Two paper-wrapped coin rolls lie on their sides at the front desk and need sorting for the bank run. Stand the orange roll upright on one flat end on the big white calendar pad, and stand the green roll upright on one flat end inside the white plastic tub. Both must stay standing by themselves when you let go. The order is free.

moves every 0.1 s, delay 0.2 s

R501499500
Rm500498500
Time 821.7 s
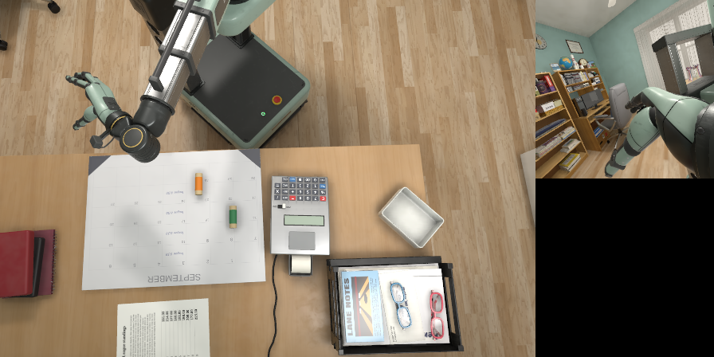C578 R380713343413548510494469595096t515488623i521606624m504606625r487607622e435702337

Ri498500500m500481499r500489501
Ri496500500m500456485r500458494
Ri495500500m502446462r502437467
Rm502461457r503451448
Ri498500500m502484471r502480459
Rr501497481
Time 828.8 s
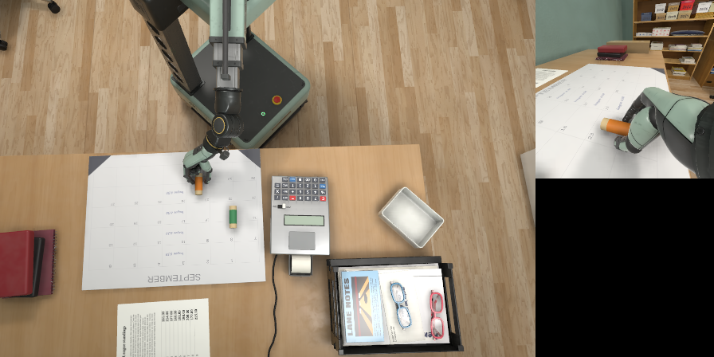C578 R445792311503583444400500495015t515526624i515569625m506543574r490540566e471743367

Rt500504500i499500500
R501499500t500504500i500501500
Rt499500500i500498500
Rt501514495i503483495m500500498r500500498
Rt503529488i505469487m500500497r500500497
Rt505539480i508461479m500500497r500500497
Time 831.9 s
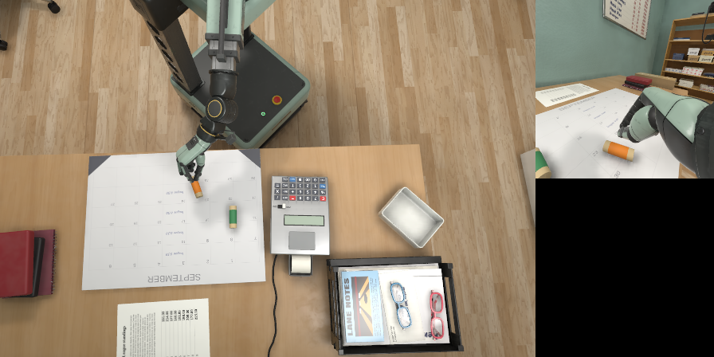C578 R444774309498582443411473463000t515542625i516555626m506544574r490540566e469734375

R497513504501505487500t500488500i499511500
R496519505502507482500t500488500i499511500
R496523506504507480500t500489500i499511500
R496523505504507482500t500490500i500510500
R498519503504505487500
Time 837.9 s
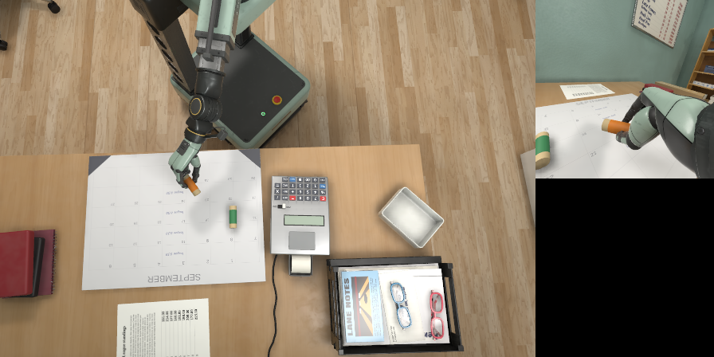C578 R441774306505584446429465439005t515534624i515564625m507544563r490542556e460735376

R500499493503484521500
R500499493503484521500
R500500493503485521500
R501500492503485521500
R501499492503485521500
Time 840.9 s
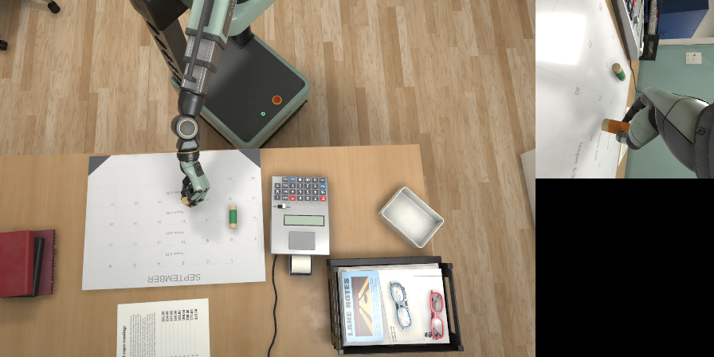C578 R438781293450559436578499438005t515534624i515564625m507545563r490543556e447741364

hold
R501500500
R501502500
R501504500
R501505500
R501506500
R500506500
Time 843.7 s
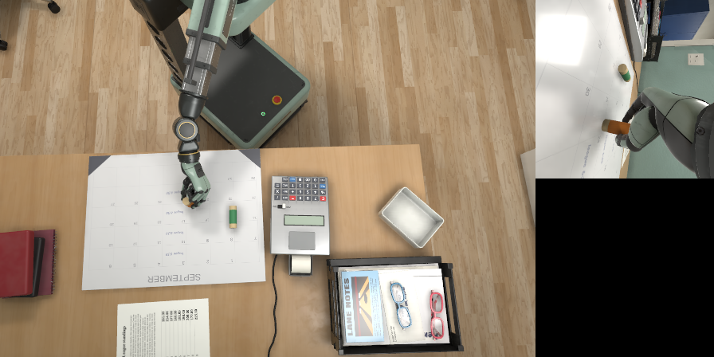C578 R438785293451559436579499438014t515528624i515570626m507544564r490543557e447744363

R509471509i500501500m500500505
R512463511501498499500i500498500r500500502
R515461512502495498500m500500502
R519466507504489497500i500499500r500500501
R523474502506484496500
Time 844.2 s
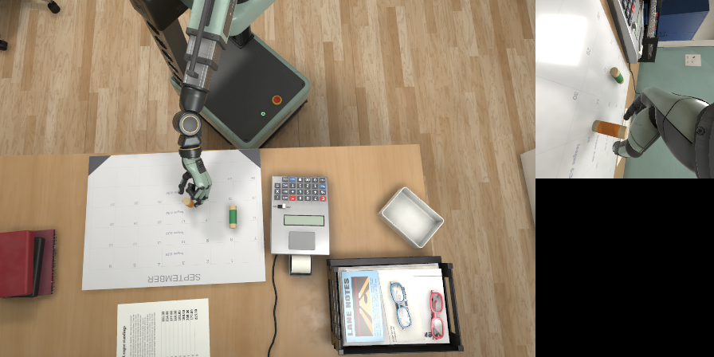C578 R441778296450559436579500438029t515517624i515578626m506544573r490540565e449737366

R530484494508480495500
R536491488509477495500
R542495484510476495500
R545499481510475496500
R545504481510475496500
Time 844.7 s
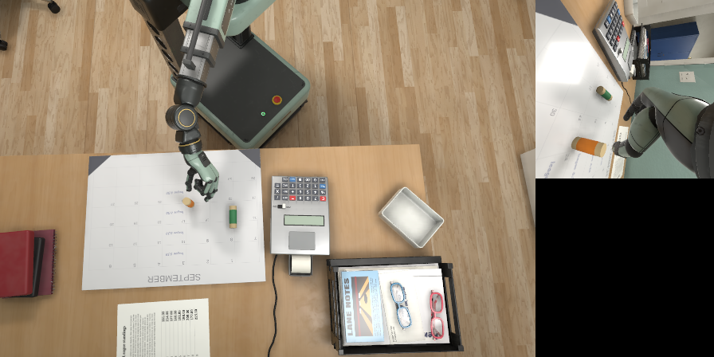C578 R451768296466566433589500455029t515516624i515577626m506544574r490540566e448727364

R543511482511475497500
R536522484511476498500
R528530487510477498500
R518536491508481499500
R510535495506486499500
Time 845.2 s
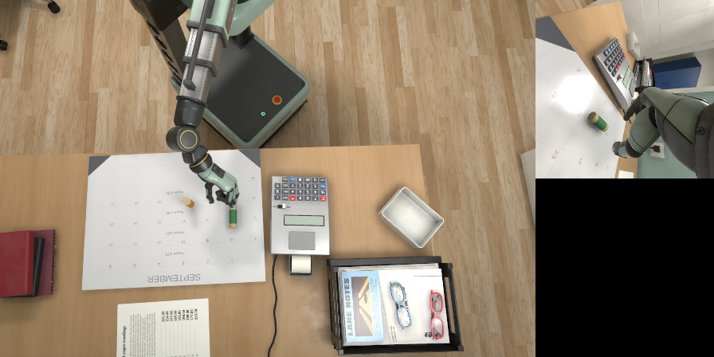C578 R468771290491576436599500486029t515516624i515577626m506544574r490540566e450726348

R505529497
R503521499
R501512499501498500500
R501505500501499500500
hold
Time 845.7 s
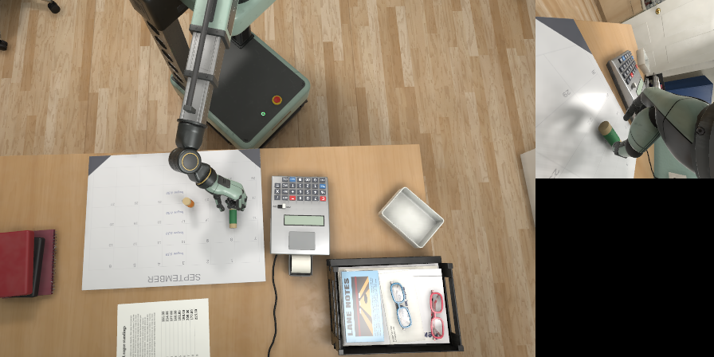C578 R473784288502581441600500504029t515516624i515577626m506544574r490540566e449735338

hold
hold
R500506497t500501501i500498500
R500511495i500499500
R500516493t501509499i501490499m500500499r500500499
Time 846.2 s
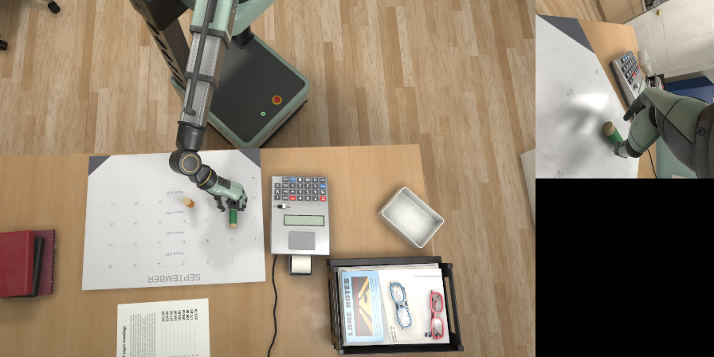C578 R473785288503581442600500505029t515516624i515577626m506544574r490540566e449736337

R500517493t500502500i500498500m500500501r500501500
R500515494t500505499i500496499m500500501r500501500
R500512495t499498500i499503500r500500501
Rt500499500
R501504498
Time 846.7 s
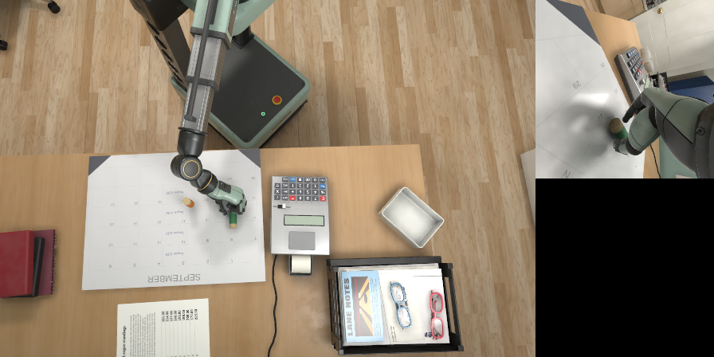C578 R473791286503581442600500505020t515522624i516571625m506544575r490541566e449741335

hold
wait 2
Rt500502500i500499500
R500499500500499500500t500505500i500496500
hold
Rt500504500i500496500
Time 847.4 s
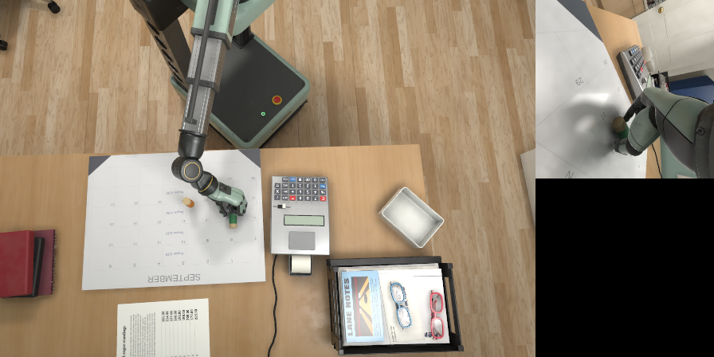C578 R473792285503581442600500505023t515521624i515573625m506544575r490540566e449742334

Rt500504500i500496500
Ri500496500
Rt500504500i500495500
Rt500504500i500495500
Rt500499500i500495500
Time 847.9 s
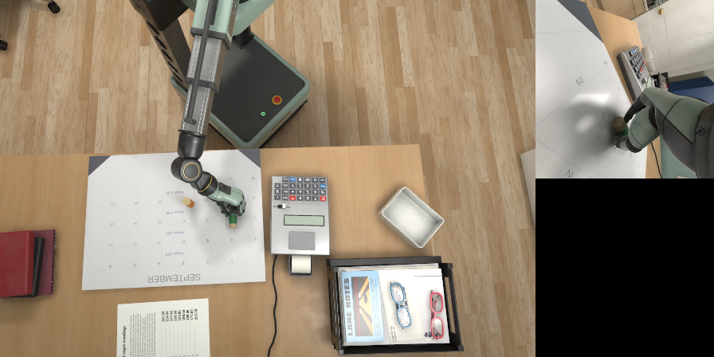C578 R473792285504581442600499505013t515527624i515567625m506544575r490540566e448742334

Ri500497500
Rt501515495i502486495m500500498r500500498
Rt503531488i505472487m500500497r500500497
Rt505541480i508464479m500500497r500500497
Rt504539481m500500497r500500497
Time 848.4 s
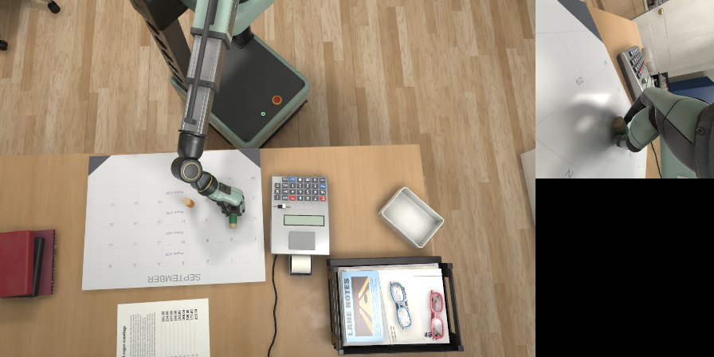C578 R473792285504581442600499505008t515529624i516561625m506544574r490540565e449742333

R501499500t505539481m500500497r500500497
R501495500499501500500i508464480m500500497r500500497
R501490500m500500497r500500497
R501479501498502501500
R502468501497502501500m500500497r500501497
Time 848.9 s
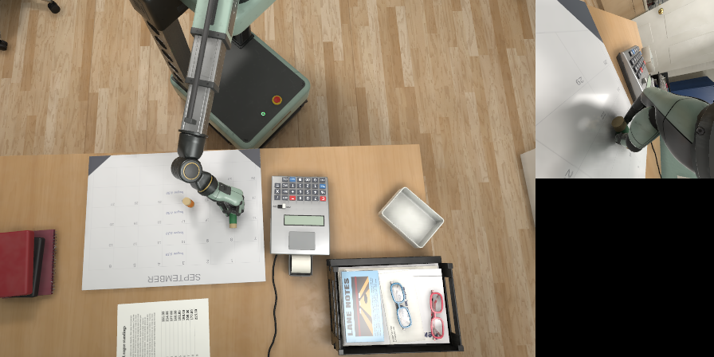C578 R473792285503581442600499505007t515531624i516561625m506544569r490540560e449742334

R506453501498505501500
R512443500500509501500m500500497
R522440499504513500500m500500497r500501499
R531442498507517499500
R539451497510519497500
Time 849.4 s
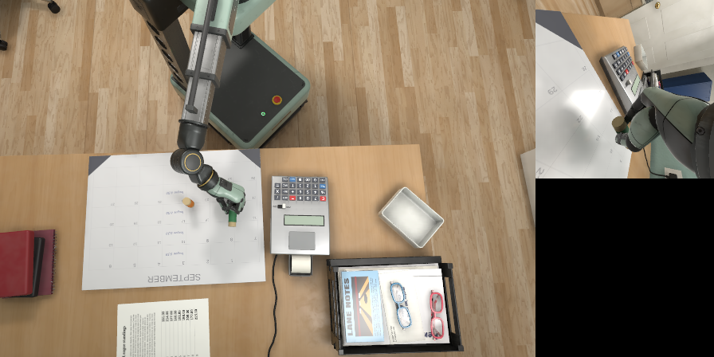C578 R475777285499581441600501499007t515531624i516561625m507544565r490541557e451732336

R546461497512520496500
R551474496513520495500
R553485496513521494500
R554492495513522494500
R553496496512522494500
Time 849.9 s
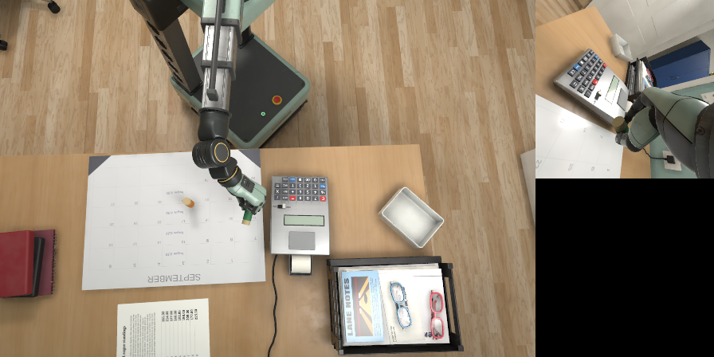C578 R490761285488589455596499474007t515531624i516561625m507544563r490542556e467715337

R553497496511523493500
R553498496510523493500
R553498496509524492500
R553498496508524492500
R553498497507524491500
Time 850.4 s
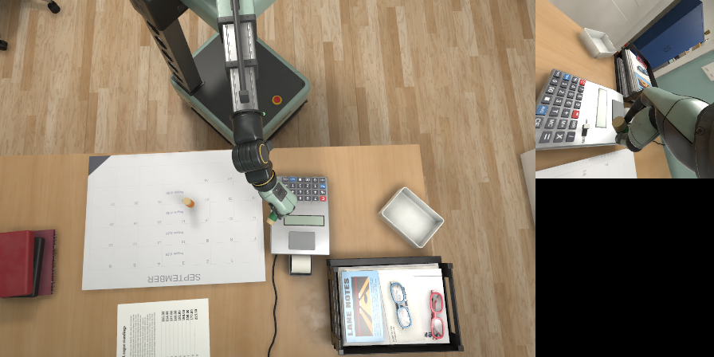C578 R510761284485595474584498446007t515531624i516561625m507544563r490542556e487711334

R552498497505524491500
R552498497504524490500
R552498498503524489500
R552499498503523488500
R551499498502523488500
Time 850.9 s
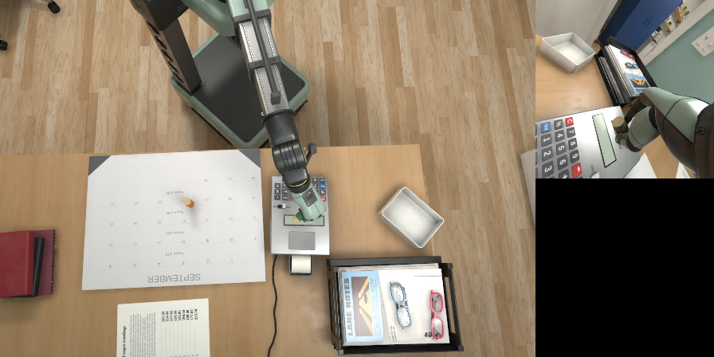C578 R530760283490599487562496422007t515531624i516561625m507544563r490542556e506710333

R551499498501522487500
R551499498500522487500
R551499498499522486500
R551499499499521485500
R550499499498521484500
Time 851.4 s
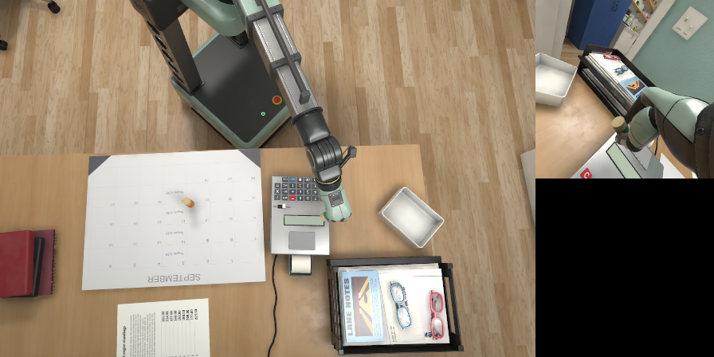C578 R551761283503599490534490407007t515531624i516561625m507544563r490542556e524712335

R550499499498520483500
R550499499498519483500
R550499499498518482500
R550499500497518482500
R550500500497517481500
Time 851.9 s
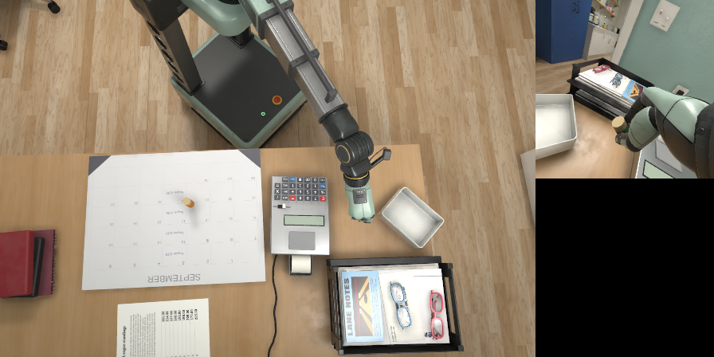C578 R571761283521597485505484401007t515531624i516561625m507544563r490542556e541715338

R550500500497516480500
R550501500497515479500
R550501500497514478500
R550501500497514478500
R549501500498513478500
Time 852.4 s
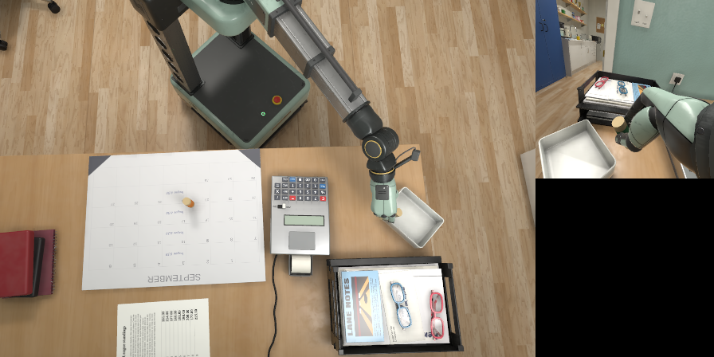C578 R591761282541588475479483404007t515531624i516561625m507544563r490542556e556720341

R548504500498512477500
R542509500499512477500
R536515500500511478500
R526521500501511480500
R518524500501509483500
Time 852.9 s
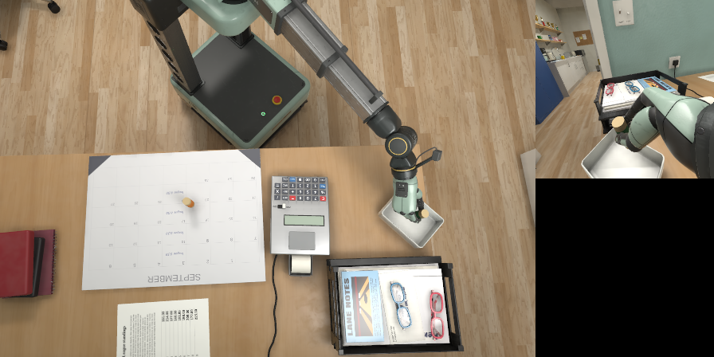C578 R610762282560572465459490410007t515531624i516561625m507544563r490542556e571726344

R510521500501507488500
R504516500501504493500
hold
hold
R500501500
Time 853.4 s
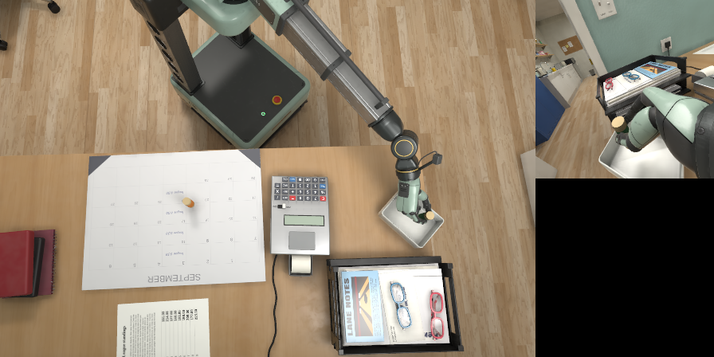C578 R616770282568561459449500414007t515531624i516561625m507544563r490542556e577737345

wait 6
R499498500
hold
hold
R498507500
R498516500
R498524500
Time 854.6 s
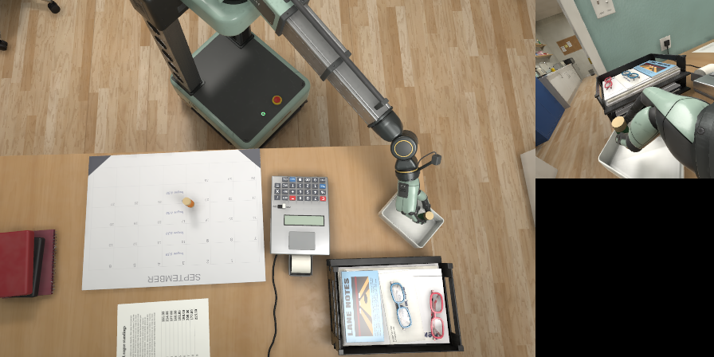C578 R616770282568561459448500414007t515531624i516561625m507544563r490542556e577737345

R498527500
R498526499
R498525499
R498520499
R499515500
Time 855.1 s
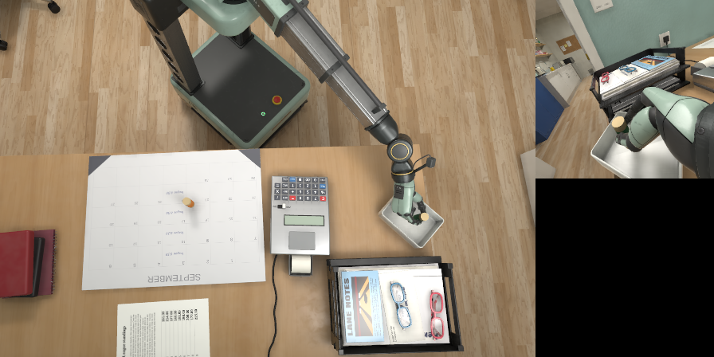C578 R615778282568561459449500414007t515531624i516561625m507544563r490542556e576745345

hold
hold
hold
R499500500
hold
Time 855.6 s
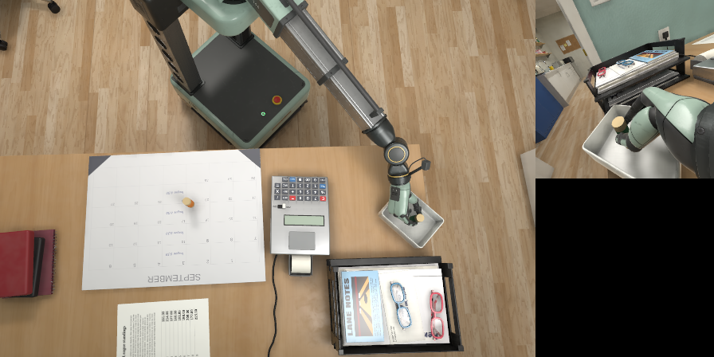C578 R615784282568561459448500414007t515531624i516561625m507544563r490542556e576750345

hold
Rt503521493i504481493
R500500499500499500500t499500500i500499500
Rt500499500i499500500
Ri499500500
Rt500500499i500500499
R500500500i500501499
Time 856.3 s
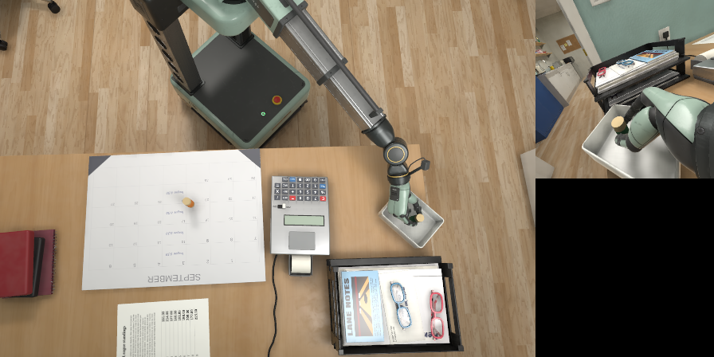C578 R615784282569561460449500414010t515529624i516563625m507544563r490542556e576750345

Rt500496500i499504500m500500501
R500499500t500491500i499510500m500498503r500499505
R499495500t500490500i500512500m500499507r500498506
R498490501t500492500i500509500m500501507r500498506
R496479502t500496501m500500506r500499505
R494468504501500501500t500499501m500500504
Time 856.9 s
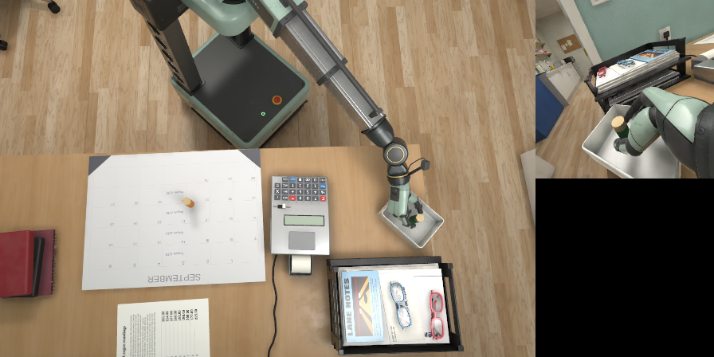C578 R615784282569561460449500414022t515520624i515573625m507543567r490541561e576750345

R489454508502500503500m500500503
R484443513503500505500
R478440519505500508500
R473443524506500509500r500500501
R473453525507500511500
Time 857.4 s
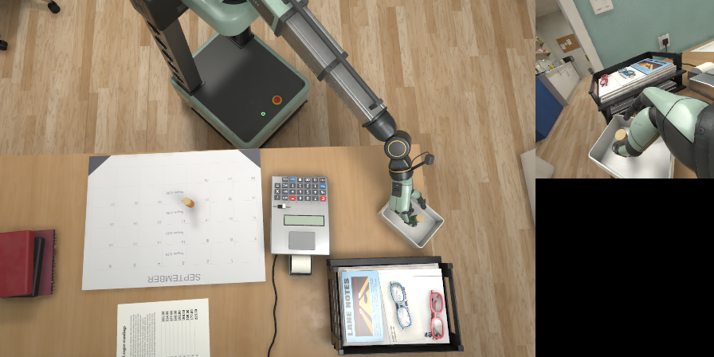C578 R612772284567563461449500414028t515517625i515577625m507543574r490540565e573738347

R475464524506500510500
R482476518505500509500
R488486512504500507500
R493494506
hold
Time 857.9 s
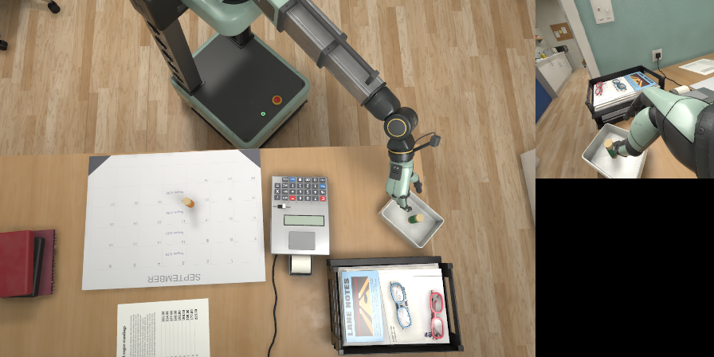C578 R602754293558574466449500414028t515517625i515577625m507543574r490540566e567718354

hold
hold
hold
hold
hold
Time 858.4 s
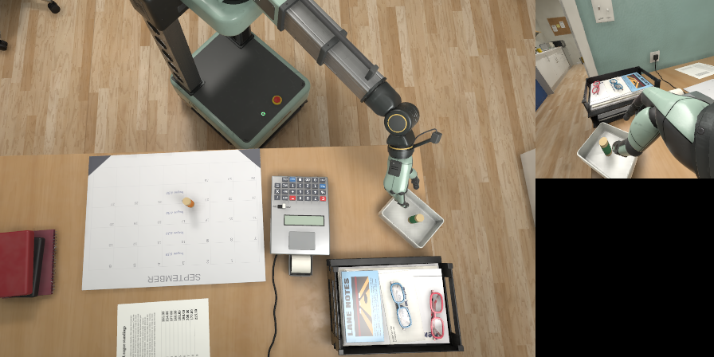C578 R600753294555577467449500414028t515517625i515577625m507543574r490540566e567715354

hold
hold
hold
hold
hold
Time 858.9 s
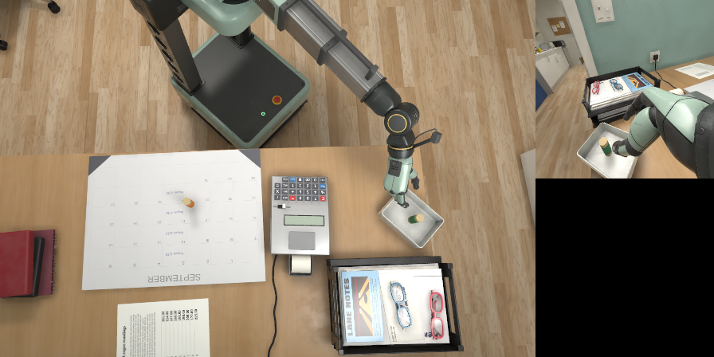C578 R600753294555577467449500414028t515517625i515577625m507543574r490540566e567715354

done
